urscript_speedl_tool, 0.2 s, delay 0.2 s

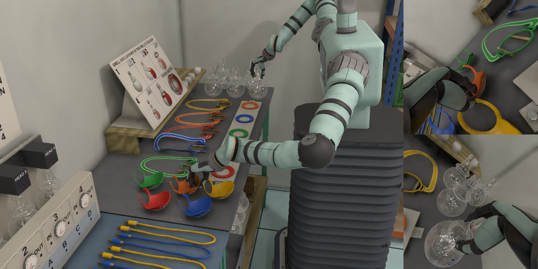R 248 679 1891, 0 100 0, -70 0 71, 33, tips 13 14 104, 20 59 105, 5 60 105. L -51 768 1091, -17 98 3, 97 18 -19, 0, tips 12 -32 104, 21 -42 104, 4 -45 105. Base. Camera 1596, -2 47 88, 100 5 0

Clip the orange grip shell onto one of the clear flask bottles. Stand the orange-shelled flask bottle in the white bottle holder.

speedl(in_tool([0.082, -0.010, -0.176, 0.05, 0.09, 0.00]), a=5) # right
rq_move(198) # right
set_thumb([0.000, 0.000, 0.000]) # right
set_index([0.000, 0.000, 0.000]) # right
set_middle([0.000, 0.000, 0.000]) # right
speedl(in_tool([0.065, -0.010, -0.183, -0.05, 0.23, -0.04]), a=5) # left
rq_move(255) # left
set_thumb([0.000, 0.000, 0.000]) # left
set_index([0.000, 0.000, 0.000]) # left
set_middle([0.000, 0.000, 0.000]) # left
set_base([0.000, 0.000, 0.00])
